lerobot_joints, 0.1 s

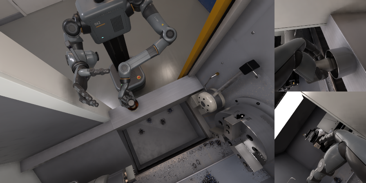R joints 37 24 -8 126 1 -56 118, 614 -146 481, 66 74 17, 72 -68 13, 96, tips 17 -13 122, 29 106 124, 6 107 125, -18 107 121. L joints 63 33 -77 106 8 -61 13, 605 -84 88, 76 26 -60, -31 95 1, 31, tips 17 -22 124, 26 -69 125, 6 -70 125, -14 -43 57. Torso joints 605. Camera 830 -58 865, -33 5 -94, 40 91 -9
{"right_j1.pos": 36.8, "right_j2.pos": 24.2, "right_j3.pos": -8.5, "right_j4.pos": 125.7, "right_j5.pos": 1.0, "right_j6.pos": -56.2, "right_j7.pos": 118.0, "right_grip.pos": 100, "right_thumb_x.pos": 16.8, "right_thumb_y.pos": -12.6, "right_thumb_z.pos": 122.0, "right_index_x.pos": 29.1, "right_index_y.pos": 105.9, "right_index_z.pos": 123.5, "right_middle_x.pos": 5.6, "right_middle_y.pos": 106.9, "right_middle_z.pos": 124.6, "right_ring_x.pos": -18.0, "right_ring_y.pos": 106.8, "right_ring_z.pos": 121.1, "left_j1.pos": 62.6, "left_j2.pos": 32.9, "left_j3.pos": -76.7, "left_j4.pos": 106.2, "left_j5.pos": 7.7, "left_j6.pos": -61.3, "left_j7.pos": 13.1, "left_grip.pos": 32, "left_thumb_x.pos": 17.3, "left_thumb_y.pos": -21.8, "left_thumb_z.pos": 123.5, "left_index_x.pos": 25.5, "left_index_y.pos": -68.7, "left_index_z.pos": 124.5, "left_middle_x.pos": 5.6, "left_middle_y.pos": -69.7, "left_middle_z.pos": 124.8, "left_ring_x.pos": -13.6, "left_ring_y.pos": -43.1, "left_ring_z.pos": 56.7, "t1.pos": 605.0}

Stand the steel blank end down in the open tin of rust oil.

{"right_j1.pos": 36.7, "right_j2.pos": 24.2, "right_j3.pos": -8.4, "right_j4.pos": 125.8, "right_j5.pos": 1.0, "right_j6.pos": -56.3, "right_j7.pos": 118.0, "right_grip.pos": 100, "right_thumb_x.pos": 16.8, "right_thumb_y.pos": -12.6, "right_thumb_z.pos": 122.0, "right_index_x.pos": 29.1, "right_index_y.pos": 105.9, "right_index_z.pos": 123.5, "right_middle_x.pos": 5.6, "right_middle_y.pos": 106.9, "right_middle_z.pos": 124.6, "right_ring_x.pos": -18.0, "right_ring_y.pos": 106.8, "right_ring_z.pos": 121.1, "left_j1.pos": 62.5, "left_j2.pos": 32.8, "left_j3.pos": -76.7, "left_j4.pos": 106.2, "left_j5.pos": 7.5, "left_j6.pos": -61.5, "left_j7.pos": 13.1, "left_grip.pos": 17, "left_thumb_x.pos": 17.8, "left_thumb_y.pos": -29.3, "left_thumb_z.pos": 121.5, "left_index_x.pos": 25.5, "left_index_y.pos": -64.2, "left_index_z.pos": 123.5, "left_middle_x.pos": 5.6, "left_middle_y.pos": -65.2, "left_middle_z.pos": 123.3, "left_ring_x.pos": -13.4, "left_ring_y.pos": -42.7, "left_ring_z.pos": 56.7, "t1.pos": 605.2}
